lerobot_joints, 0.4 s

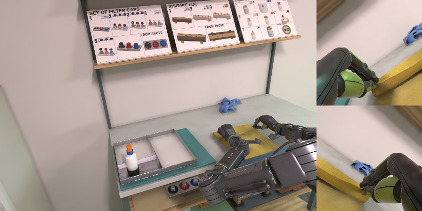R joints 44 37 -71 105 -30 -58 87, 590 -106 49, 72 6 -69, 69 6 72, 0, tips 15 42 125, 24 49 125, 6 50 127, -10 43 56, -22 42 51. L joints 40 37 -65 105 -29 -50 82, 591 106 49, 71 -11 -70, -69 11 -72, 0, tips 14 -43 125, 24 -49 125, 6 -47 124, -10 -43 56, -22 -42 51. Torso joints 406. Base. Camera -258 694 699, 88 -23 -41, -28 -95 -9
{"right_j1.pos": 44.3, "right_j2.pos": 36.6, "right_j3.pos": -71.2, "right_j4.pos": 105.5, "right_j5.pos": -29.6, "right_j6.pos": -58.4, "right_j7.pos": 87.2, "right_grip.pos": 0, "right_thumb_x.pos": 14.9, "right_thumb_y.pos": 42.1, "right_thumb_z.pos": 125.2, "right_index_x.pos": 24.2, "right_index_y.pos": 49.4, "right_index_z.pos": 125.5, "right_middle_x.pos": 6.2, "right_middle_y.pos": 49.5, "right_middle_z.pos": 126.8, "right_ring_x.pos": -10.1, "right_ring_y.pos": 43.1, "right_ring_z.pos": 55.9, "right_little_x.pos": -21.8, "right_little_y.pos": 41.8, "right_little_z.pos": 50.9, "left_j1.pos": 39.9, "left_j2.pos": 37.3, "left_j3.pos": -64.6, "left_j4.pos": 105.4, "left_j5.pos": -28.8, "left_j6.pos": -50.1, "left_j7.pos": 82.4, "left_grip.pos": 0, "left_thumb_x.pos": 14.3, "left_thumb_y.pos": -42.8, "left_thumb_z.pos": 124.8, "left_index_x.pos": 23.8, "left_index_y.pos": -49.3, "left_index_z.pos": 125.4, "left_middle_x.pos": 6.4, "left_middle_y.pos": -47.3, "left_middle_z.pos": 124.4, "left_ring_x.pos": -9.8, "left_ring_y.pos": -43.1, "left_ring_z.pos": 55.8, "left_little_x.pos": -21.9, "left_little_y.pos": -41.7, "left_little_z.pos": 51.1, "t1.pos": 405.7, "forward.pos": 0.0, "left.pos": 0.0, "turn_left.pos": 0.0}

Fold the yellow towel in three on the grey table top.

{"right_j1.pos": 39.1, "right_j2.pos": 36.6, "right_j3.pos": -73.1, "right_j4.pos": 104.1, "right_j5.pos": -43.4, "right_j6.pos": -58.5, "right_j7.pos": 95.6, "right_grip.pos": 0, "right_thumb_x.pos": 19.1, "right_thumb_y.pos": 77.9, "right_thumb_z.pos": 107.0, "right_index_x.pos": 18.3, "right_index_y.pos": 33.4, "right_index_z.pos": 117.9, "right_middle_x.pos": 3.3, "right_middle_y.pos": 30.4, "right_middle_z.pos": 114.9, "right_ring_x.pos": -10.0, "right_ring_y.pos": 42.6, "right_ring_z.pos": 55.8, "right_little_x.pos": -21.4, "right_little_y.pos": 41.8, "right_little_z.pos": 50.9, "left_j1.pos": 33.0, "left_j2.pos": 36.6, "left_j3.pos": -63.8, "left_j4.pos": 104.0, "left_j5.pos": -44.2, "left_j6.pos": -48.4, "left_j7.pos": 91.2, "left_grip.pos": 0, "left_thumb_x.pos": 19.3, "left_thumb_y.pos": -79.1, "left_thumb_z.pos": 105.4, "left_index_x.pos": 17.9, "left_index_y.pos": -31.1, "left_index_z.pos": 116.3, "left_middle_x.pos": 4.1, "left_middle_y.pos": -32.3, "left_middle_z.pos": 115.1, "left_ring_x.pos": -9.9, "left_ring_y.pos": -43.3, "left_ring_z.pos": 55.6, "left_little_x.pos": -21.5, "left_little_y.pos": -41.7, "left_little_z.pos": 51.1, "t1.pos": 405.1, "forward.pos": -0.1, "left.pos": 0.0, "turn_left.pos": 0.0}
